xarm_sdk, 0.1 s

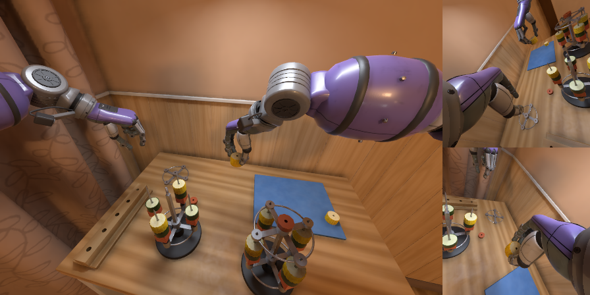R 466 -43 261, 0 0 -100, 87 50 0, 31, tips 15 25 124, 23 70 125, 7 72 125, -10 42 56. L 524 261 262, 13 -10 -99, -36 92 -14, 10, tips 15 -29 124, 15 -65 125, 7 -43 74, -10 -40 66. Base. Camera 116 0 533, 82 0 -57, 0 -100 0
right.set_servo_cartesian([465.9, -43.4, 261.3, -179.9, 0.2, 119.9])
right.set_gripper_position(274)
right.move_thumb(14.8, 24.7, 123.8)
right.move_index(23.4, 69.8, 125.2)
right.move_middle(6.5, 71.5, 125.2)
right.move_ring(-9.9, 42.1, 55.7)
left.set_servo_cartesian([524.1, 261.2, 261.7, -171.9, 4.9, -158.0])
left.set_gripper_position(85)
left.move_thumb(15.0, -29.4, 124.3)
left.move_index(15.2, -64.7, 125.5)
left.move_middle(6.5, -43.3, 74.0)
left.move_ring(-9.8, -40.3, 66.1)
base.move(0.0, 0.0, 0.0)

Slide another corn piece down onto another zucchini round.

right.set_servo_cartesian([442.9, -8.4, 264.3, -179.9, 0.2, 119.4])
right.set_gripper_position(142)
right.move_thumb(15.8, 33.1, 122.3)
right.move_index(22.8, 65.3, 124.3)
right.move_middle(6.4, 68.0, 124.3)
right.move_ring(-9.9, 42.1, 55.6)
left.set_servo_cartesian([524.1, 261.2, 261.3, -171.9, 4.9, -158.0])
left.move_thumb(15.1, -28.6, 125.0)
left.move_index(15.2, -64.8, 125.1)
left.move_middle(6.5, -43.4, 74.2)
left.move_ring(-9.9, -40.3, 65.5)
base.move(0.0, 0.1, 0.0)
